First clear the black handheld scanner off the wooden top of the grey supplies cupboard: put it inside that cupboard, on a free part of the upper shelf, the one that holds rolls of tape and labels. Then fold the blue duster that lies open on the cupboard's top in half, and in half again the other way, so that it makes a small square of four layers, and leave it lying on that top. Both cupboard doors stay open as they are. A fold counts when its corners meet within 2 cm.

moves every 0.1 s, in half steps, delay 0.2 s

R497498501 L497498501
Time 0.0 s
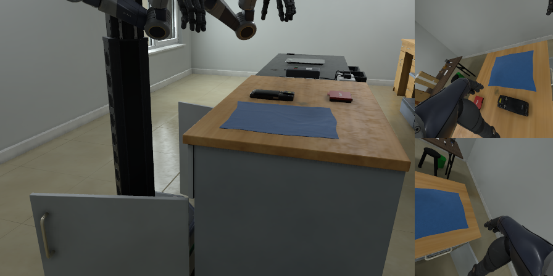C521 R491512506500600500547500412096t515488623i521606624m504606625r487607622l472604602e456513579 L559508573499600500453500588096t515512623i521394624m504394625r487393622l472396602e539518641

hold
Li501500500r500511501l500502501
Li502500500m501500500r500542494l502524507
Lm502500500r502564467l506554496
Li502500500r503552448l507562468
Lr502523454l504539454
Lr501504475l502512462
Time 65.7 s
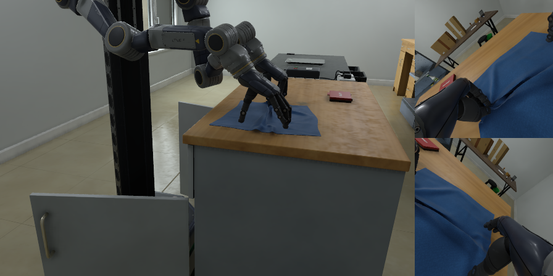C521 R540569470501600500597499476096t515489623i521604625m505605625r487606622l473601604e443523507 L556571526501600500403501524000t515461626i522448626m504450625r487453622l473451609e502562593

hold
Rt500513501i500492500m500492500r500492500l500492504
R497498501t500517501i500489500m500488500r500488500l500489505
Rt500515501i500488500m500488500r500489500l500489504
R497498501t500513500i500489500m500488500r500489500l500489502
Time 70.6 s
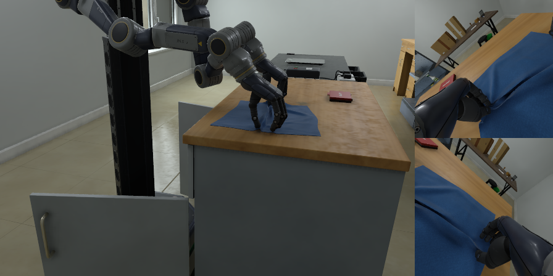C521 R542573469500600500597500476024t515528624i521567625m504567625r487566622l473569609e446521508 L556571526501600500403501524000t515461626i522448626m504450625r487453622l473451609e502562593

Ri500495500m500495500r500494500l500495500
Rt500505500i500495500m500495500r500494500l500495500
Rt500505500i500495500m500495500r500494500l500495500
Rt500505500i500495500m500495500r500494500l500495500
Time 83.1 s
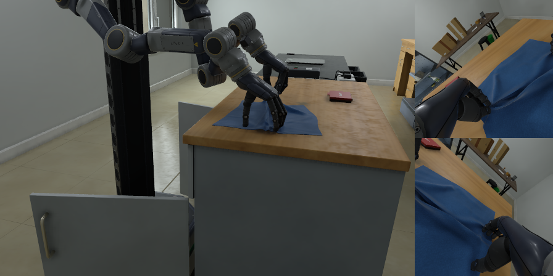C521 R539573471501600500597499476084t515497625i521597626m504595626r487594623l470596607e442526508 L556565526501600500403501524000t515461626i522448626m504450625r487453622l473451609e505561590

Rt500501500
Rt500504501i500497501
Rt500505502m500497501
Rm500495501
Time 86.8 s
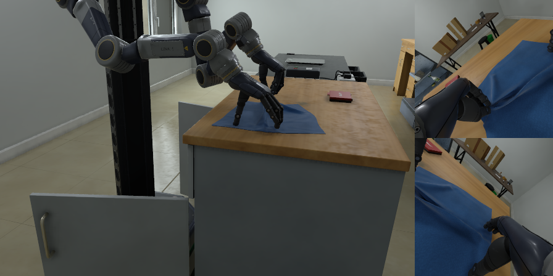C521 R535572472507600498597493476096t515491624i521602625m504602625r487602622l472601604e435534507 L552564527501600500403501524000t515461626i522448626m504450625r487453622l473451609e503561591

R482500505 L482498505
R485500504 L484500506
R488500503 L488500503
R489498504 L490498502
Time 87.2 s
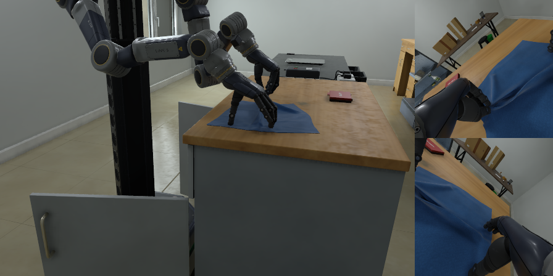C521 R531572473507600498597493476095t515492624i521602625m504602625r487602622l472601604e431537508 L549564528501600500403501524000t515461626i522448626m504450625r487453622l473451609e501562593

R495494502
R497488501t500501500
R497476501
R497470501
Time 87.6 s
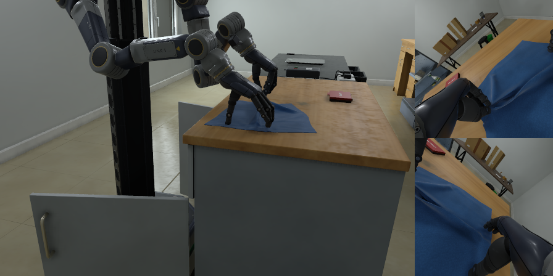C521 R530571474507600498597493476095t515492624i521602625m504602625r487602622l472601604e431537508 L548564528501600500403501524000t515461626i522448626m504450625r487453622l473451609e501562593

R497478501
Rt500499500
hold
hold
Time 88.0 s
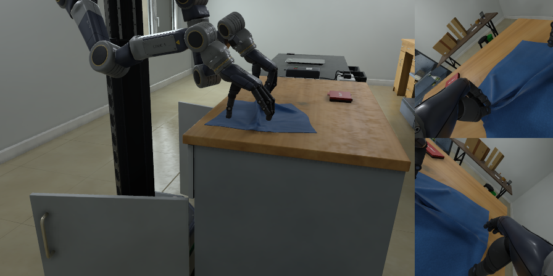C521 R530567474507600498597492476095t515492624i521602625m504602625r487602622l472601604e431536507 L548564528501600500403501524000t515461626i522448626m504450625r487453622l473451609e501562593

hold
R503500499t500506500i500494500m500496500r500496500l500498501
R505500498t500513500i500487500m500488500r500489500l500491504
R505498498t500513500i500487500m500488500r500489500
R506498496499500502500t500512500i500488500m500488500r500489500l500493503
R506498496501500503500t500513500i500487500m500488500r500489500l500490502
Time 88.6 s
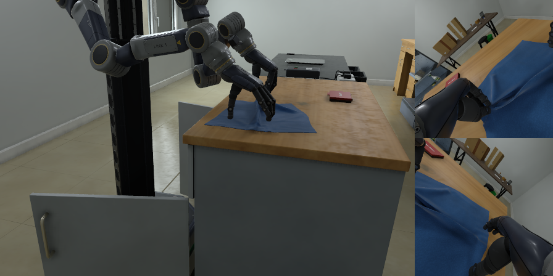C521 R531567473507600498597493476077t515501624i521592625m504594625r487595622l472596606e432535507 L548564528501600500403501524000t515461626i522448626m504450625r487453622l473451609e501562593

R507498499t500514500i500487500m500488500r500488500l500484501
R505498498t500512500i500488500m500488500r500488500
R505500498499500502500t500510500i500490500m500488500r500488500l500489500
R505500498t500507500i500495500m500495500r500493500
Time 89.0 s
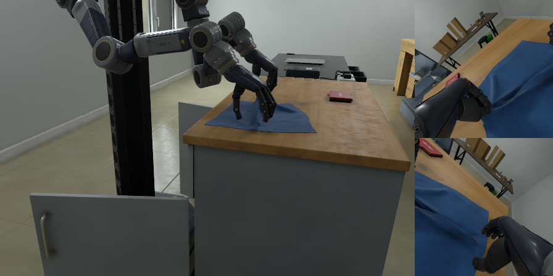C521 R533567472506600499597494476047t515516624i521577625m504579625r487581622l472580609e434533506 L548564528501600500403501524000t515461626i522448626m504450625r487453622l473451609e501562593

R506500496t500502500i500496500m500495500r500494500l500495500
R506498496502500501500t500503500m500497500
R505498498t500505499i500496500
R503500497499500502500t500502500i501500500r500499500
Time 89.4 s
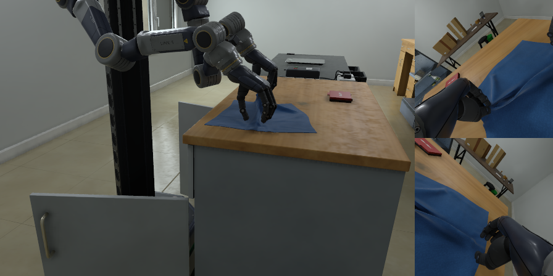C521 R535568471504600499597495476031t515524624i521569625m504571625r487571622l472572609e437530506 L548564528501600500403501524000t515461626i522448626m504450625r487453622l473451609e501562593

R504500495
R506498496i500501500
R505498498502500501500
R505498498
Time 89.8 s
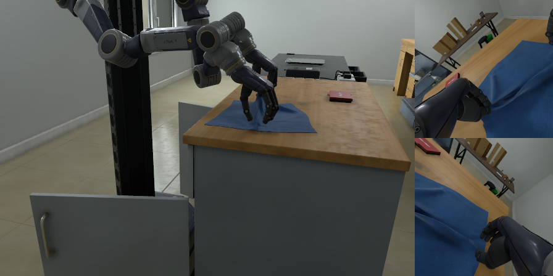C521 R537568470503600499597497476027t515526624i521568625m504569625r487569622l472571609e439528506 L548564528501600500403501524000t515461626i522448626m504450625r487453622l473451609e501562593

R505500498499500502500
R505500498499500502500
R505498498
R505498498
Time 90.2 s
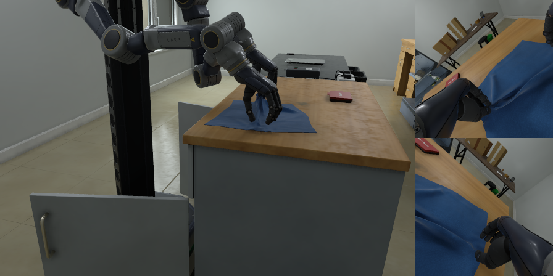C521 R538568469502600499597498476028t515526624i521568625m504569625r487569622l472571609e442524506 L548564528501600500403501524000t515461626i522448626m504449625r487453622l473451609e501562593

R503500497499500502500
R501506498
R498512499500500500500
R497514501
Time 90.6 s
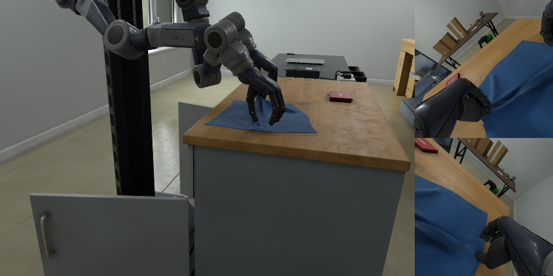C521 R540569469501600499597499476027t515526624i521568625m504569625r487569622l472571609e444522507 L548564528501600500403501524000t515461626i522448626m504449625r487453622l473451609e501562593

R497516503
R497512501
R497508501
hold
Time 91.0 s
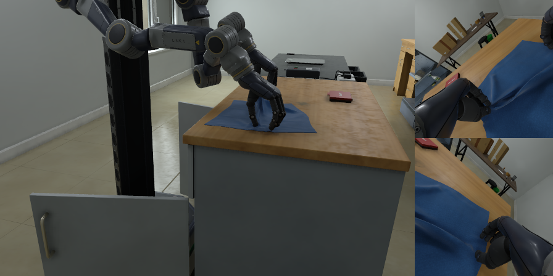C521 R540572469501600500597499476027t515526624i521568625m504568625r487569622l472571609e444522507 L548564528501600500403501524000t515461626i522448626m504449625r487453622l473451609e501562593

hold
R495496502
R495490502
R495490502
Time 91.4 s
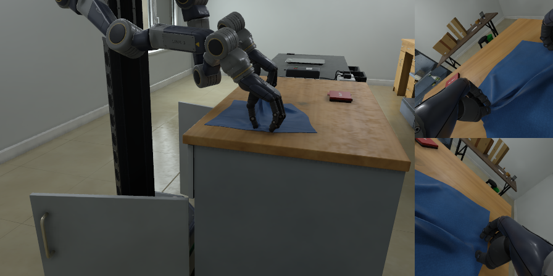C521 R540572469501600500597499476027t515526624i521568625m504568625r487569622l472571609e444522507 L548564528501600500403501524000t515461626i522448626m504449625r487453622l473451609e501562593

R492494503
R492502503
R496508500
R497506501
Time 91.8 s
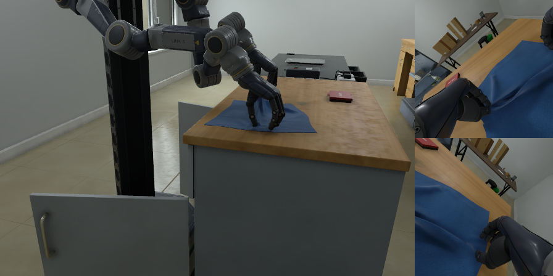C521 R539571469501600500597499476027t515526624i521568625m504568625r487569622l472571609e443523507 L548564528501600500403501524000t515461626i522448626m504449625r487453622l473451609e501562593

R497502501
hold
hold
Rt500504500i500496500m500496500r500495500l500495500
Rt500505500m500495500r500494500
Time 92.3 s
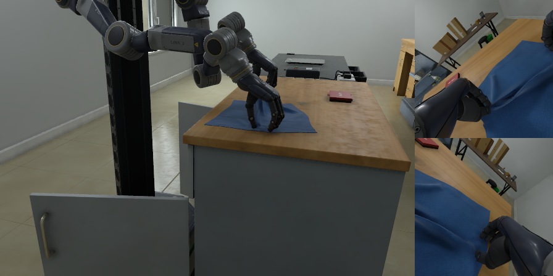C521 R539573469501600500597499476027t515526624i521568625m504568625r487569622l472571609e443523507 L548564528501600500403501524000t515461626i522448626m504449625r487453622l473451609e501562593

Ri500495500m500495500r500494500l500495500
Rt500504500i500495500m500495500r500494500l500495500
Rt500504500i500495500m500495500r500494500l500495500
Rt500504500i500495500m500495500r500494500l501495500
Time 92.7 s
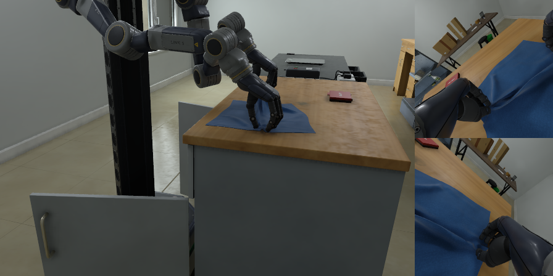C521 R539573469501600500597499476017t515530624i521563625m504563625r487562622l472565609e443523507 L548564528501600500403501524000t515461626i522448626m504449625r487453622l473451609e501562593

Rt500504500i500495500m500495500r500494500l501495500
Rt500504500i500495500m500495500r500494500l500495500
Rt500504500i500495500m500495500r500494500l500495500
Rt500505500i500494500m500495500r500494499l500495500
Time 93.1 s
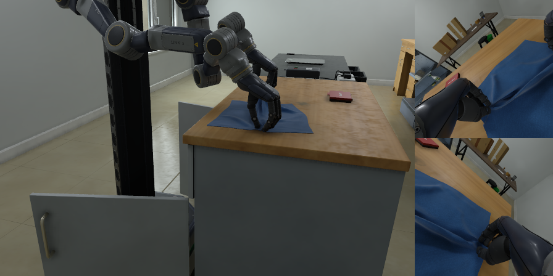C521 R539573469501600500597499476006t515535624i521557626m504556625r487555622l473559609e443523507 L548564528501600500403501524000t515461626i522448626m504449625r487453622l473451609e501562593

Rt500505500i500494500m500495500r500494499l500495500
Rt500505500i500494499m500495500l500495500
Rt500506500i500494498m500495500l500495500
Ri500496499m500497500
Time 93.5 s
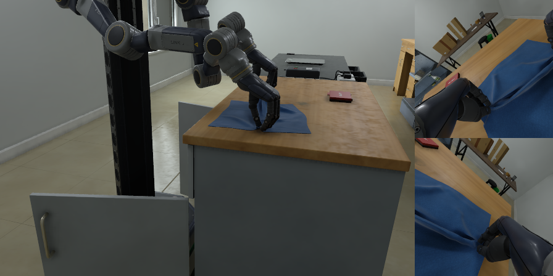C521 R539572469501600500597499476000t515538625i521552626m504551626r487548621l472553609e443523507 L548564528501600500403501524000t515461626i522448626m504449625r487453622l473451609e501562593

Rt500509497i500494498m500498499
Rt501513496i499493497m500497498
Ri499492497
hold
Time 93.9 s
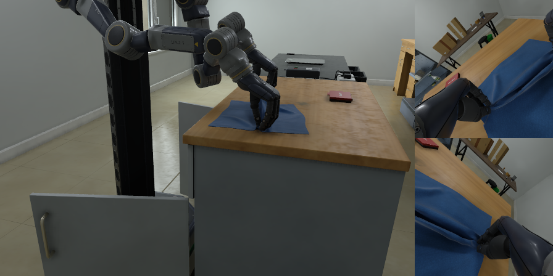C521 R539572469501600500597499476000t515538626i522550626m504549626r487547621l472549609e443523507 L548564528501600500403501524000t515461626i522448626m504449625r487453622l473451609e501562593

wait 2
R495496502 L500498500
R495486502 L502494501
R495472502 L504492500
R494460504 L507490499
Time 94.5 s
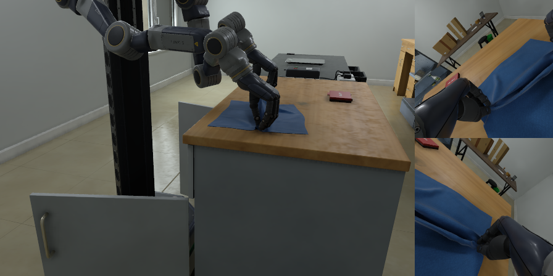C521 R539571469501600500597499476000t515538626i522550625m503548625r487547621l472549609e443523507 L548564528501600500403501524000t515461626i522448626m504449625r487453622l473451609e501562592

R491456505 L510484498
R490456507 L511482496
R493472506 L506488496
hold
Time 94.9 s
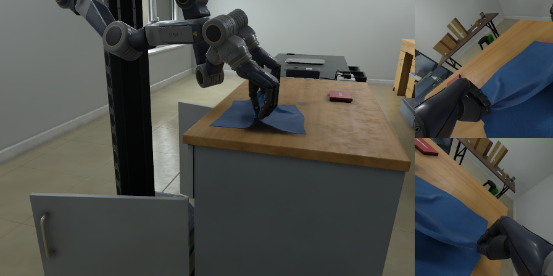C521 R538563470501600500597499476000t515538626i522550625m503548625r487547621l472549609e442523505 L551561527501600500403501524000t515461625i522448626m504449625r487453622l473451609e504561590

hold
R497498501
hold
R497496501 L499496502
R500486500499502493500 L502488501497502492500
R503472499496504485500 L507476499494504484500
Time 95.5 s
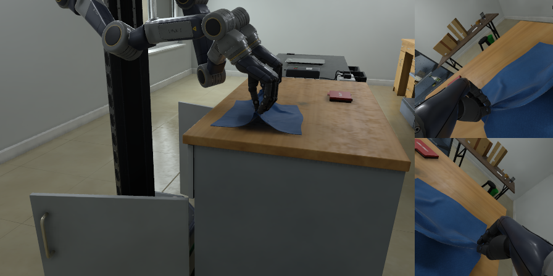C521 R538561470501600500597499476000t515538626i522550625m503548625r487547621l472549609e442523505 L551561527501600500403501524000t515461625i522448626m504449625r487453622l473451609e505561590

R504458495493504477500 L512466497494504475500e503502508
R509448495494504471500 L520456494492504470500
R519444493492504470500 L535450492491504467500
R526444490492504470500 L545450488493504468500
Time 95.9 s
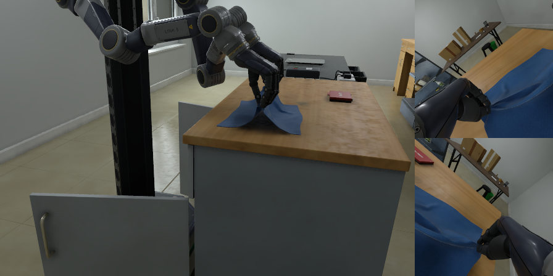C521 R540554469514599496595485474000t515538626i522550625m503548625r487547621l472549609e438528505 L554555526515599496405516526000t515461625i522448626m504449625r487453622l473451609e505561591

R535444490491502472500 L553452485491504472500
R543444489493502473500 L558456483492502474500
R545444488494502475500 L563460482493500477500
R543448487493500477500 L563462482494500480500
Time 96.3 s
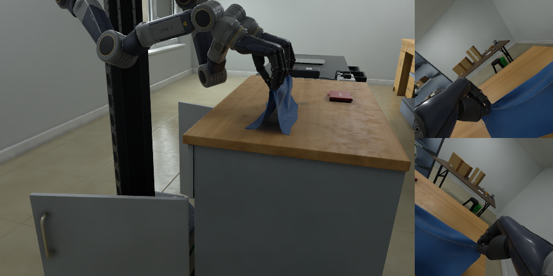C521 R548542466535593489589463474000t515538626i522549625m503548625r487547621l472549609e439528506 L566544523537592489412538527000t515461625i522448626m504449625r487453622l473451609e508560591

R537458491493500481500 L550466486494500484500
R527470493495500487500 L535474490495500487500
R512482497497500492500 L518486495
R500492500
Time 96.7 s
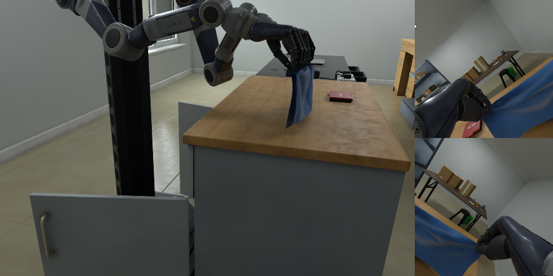C521 R558532463549586485582449475000t515538626i522549625m503548625r487547621l472549609e443522506 L579537519549586485418551525000t515461625i522448626m504449625r487453622l473451609e513558589

hold
hold
hold
hold
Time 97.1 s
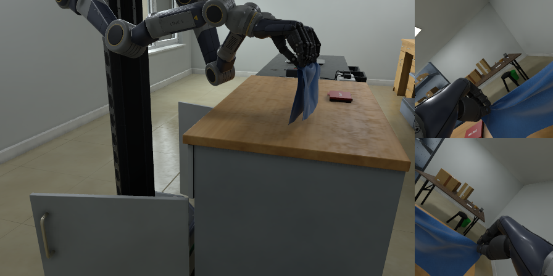C521 R560531463551585484581447476000t515538626i522549625m503548625r487547621l472549609e444522506 L581536518550585485419553525000t515461625i522448626m504449625r487453622l473451609e513558589

hold
hold
hold
hold
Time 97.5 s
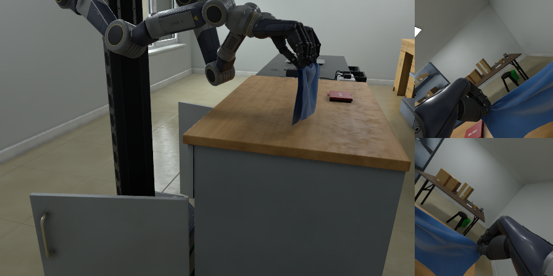C521 R560531463550585484581447476000t515538626i522549625m503548625r487547621l472549609e444522506 L581536518550585485419553525000t515461625i522448626m504449625r487453622l473451609e513558589

hold
hold
hold
hold
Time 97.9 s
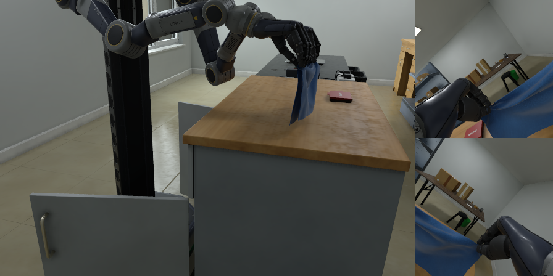C521 R560531463550585484581447476000t515538626i522549625m503548625r487547621l472549609e444522506 L581536518550585485419553525000t515461625i522448626m504449625r487453622l473451609e513558589

hold
hold
R481504507 L482504505
R464514512502500501500 L466512511
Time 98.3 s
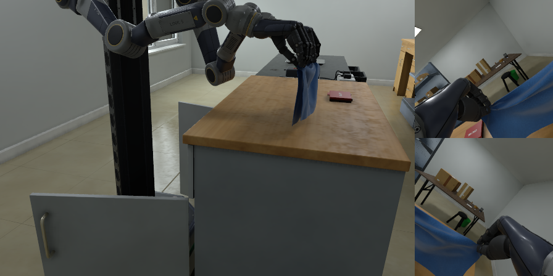C521 R560531463550585484581447476000t515538626i522549625m503548625r487547621l472549609e444522506 L581536518550585485419553525000t515461625i522448626m504449625r487453622l473451609e513558589

R447522515503500503500e458546496 L449518516501500503500
R436526519500500504500 L439524518
R434534520500500504500 L436528519503500503500
R435540521502500505500 L436532519502500505500
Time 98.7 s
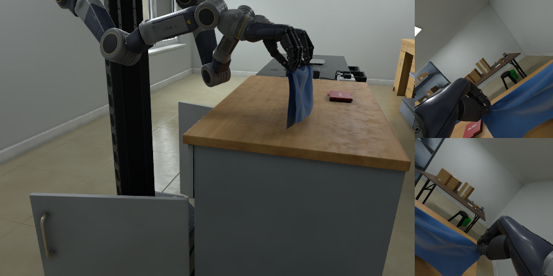C521 R551534465549586485582449475000t515538626i522549625m503548625r487547621l472549609e435532506 L573539521549586485418552525000t515461625i522448626m504449625r487453622l473451609e505561593

R441544519 L440536517502500505500
R443546518503498503500 L443540518502500505500
R443548518502498505500 L443540518
R443548518502500505500 L443542518501500503500
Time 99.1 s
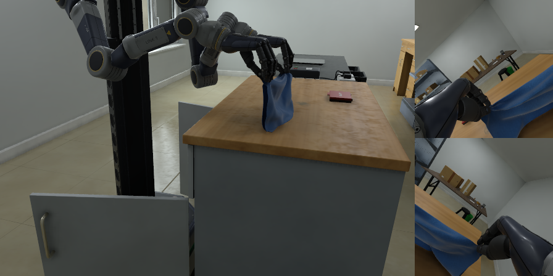C521 R538544469547587485583451475000t515538626i522549625m503548625r487547621l472549609e424544510 L560547525546587486416549525000t515461625i522448626m504449625r487453622l473451609e493564599

R443548518502500505500 L443542518502500505500
R444548516502500505500 L444542516502500505500
R446548517500500504500 L444542516500500504500
R446548517500500504500 L444542516502500505500
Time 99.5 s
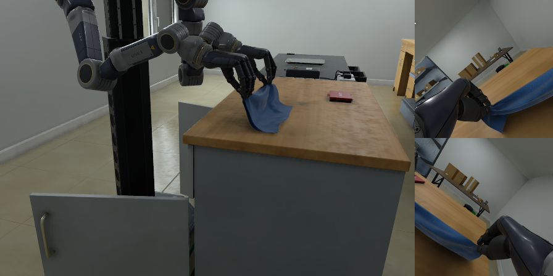C521 R525554473544589487585454474000t515538626i522549625m503548625r487547621l472549609e415552516 L547556529544589487415546526000t515461625i522448626m504449625r487453622l473451609e480564608

R449544516 L449538516
R454538514501500503500 L453534516501500503500e456484533
R464532512 L461528513e463486527
R472526509 L469522510e476488520
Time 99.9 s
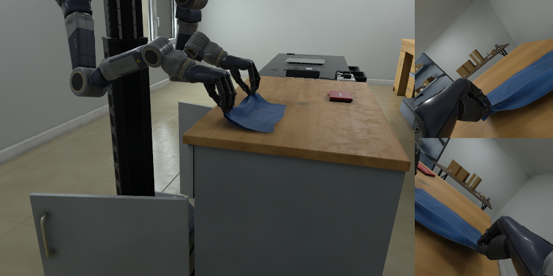C521 R514565477541590487586457474000t515538626i522549625m503548625r487547621l472549609e406558525 L536565532541590487414543527000t515461625i522448626m504449625r487453622l473451609e469560617

R477520507 L477518507
R482514505502500501500 L484512506
L491506505
hold
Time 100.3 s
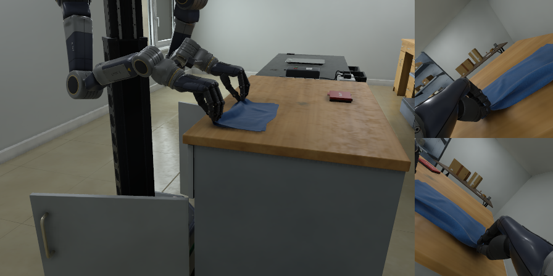C521 R508570478541590487586457474000t515538626i522549625m503548625r487547621l472549609e402560529 L530570534541591488413542527000t515461625i522448626m504449625r487453622l473451609e465558621

R499500502
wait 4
R501500503 L501500503
hold
hold
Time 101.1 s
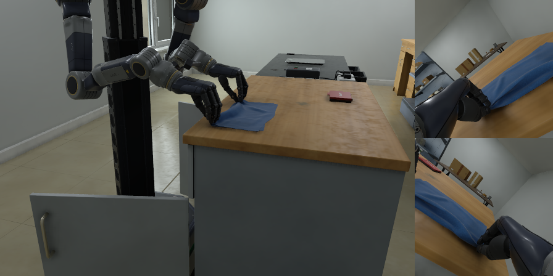C521 R507571478541591488587458473000t515538626i522549625m503548625r487547621l472549609e402560529 L529571534541591488413542527000t515461625i522448626m504449625r487453622l473451609e464558621

hold
L499498502t501491497i499506498m500500499r500498500l499498500
Lt500500499i499497500m500493500r499490501l498492501
L499496502t500510499i499489500m500488500r500485500l499483501
Lt500513500i499485500m500488500r500485500l500481500
L499496502t500513499i500487499m500489500r501491499
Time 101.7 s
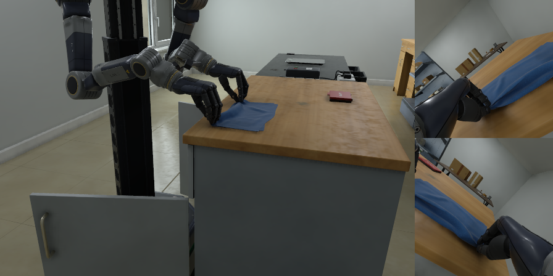C521 R507571479541591488587458473000t515538626i522549625m503548625r487547621l472549609e402560529 L529571534540591488413542527000t515460625i522447626m504446625r487448622l471447610e464558621

L499496502t500507499r500492500l501494499
L497496501t500503500i500498500r500495500
L497494501
L489488504l500499500
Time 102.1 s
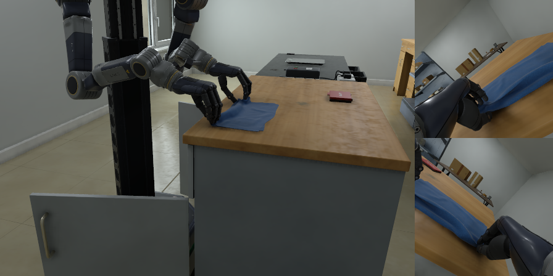C521 R507571479541591488587458473000t515538626i522549625m503548625r487547621l472549609e402560529 L529570534540591488413542526025t515473624i521433625m504433625r487434622l472431609e464558621

L480482506
L477478507
L481470507
L487450505
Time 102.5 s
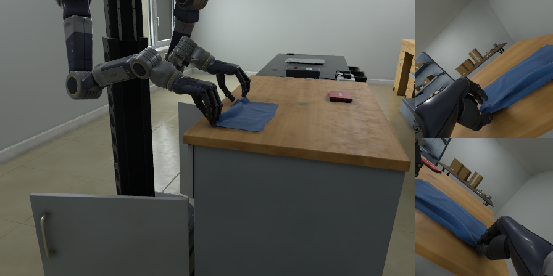C521 R507571479541591488587458473000t515538626i522549625m503548625r487547621l472549609e402560529 L526567535541591488413542526026t515474625i521433626m504433625r487432622l472430609e465558622

L492432503
L497454503
L499484502
hold
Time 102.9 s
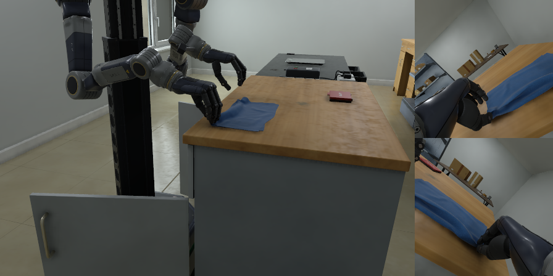C521 R507571479541591488587458473000t515538626i522549625m503548625r487547621l472549609e402560529 L524556536541590487413543526026t515474625i521433626m504433625r487432622l472430609e471561617

hold
L502506496501498507500
L507512490504498515500
L513516482508500521500
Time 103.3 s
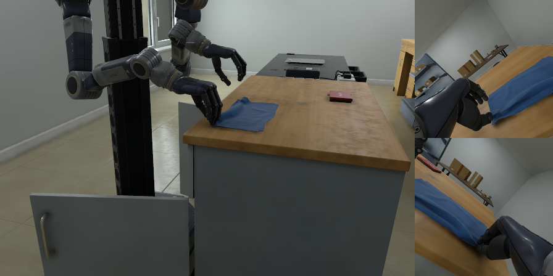C521 R507571479541591488587458473000t515538626i522549625m503548625r487547621l472549609e402560529 L524555536540591488413542526026t515474625i521433626m504433625r487432622l472430609e473562615

L515520476508502526500
L517522477508500530500
L516520479508500530500
L512516483507500523500
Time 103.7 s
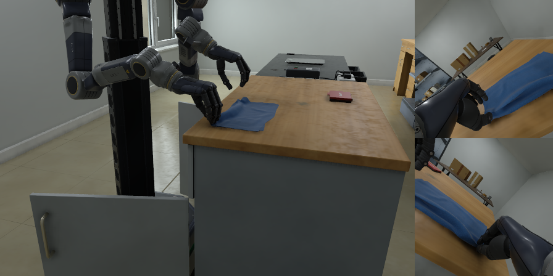C521 R508571478541591488587458473000t515538626i522549625m503548625r487547621l472549609e402560529 L526560531523597493407525528026t515474625i521433626m504433625r487432622l472430609e488564604

L508510488505500518500
R497498501 L503504493
hold
L497500501500500500500
